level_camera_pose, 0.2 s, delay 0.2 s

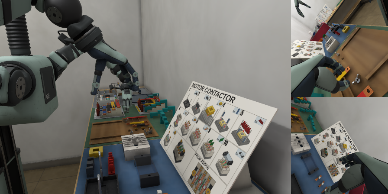R -81 90 479, -1 100 0, 89 1 46, 81, tips 13 -10 103, 18 89 104, 3 90 105, -11 90 102. L -120 322 1048, 0 100 -4, -21 4 98, 23, tips 12 -21 105, 20 -57 105, 6 -57 106, -8 -34 56. Base. Camera 394, -1 23 97, 100 4 0
R480523370499600500589501546081t500500500i500500500m500500500r500500500 L470580512500600496479504598023t500500500i500500500m500500500r500500500 B500500500

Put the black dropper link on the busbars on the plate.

R480523370500600500589500546081 L484583496501600495479505598023t500500499r500500499
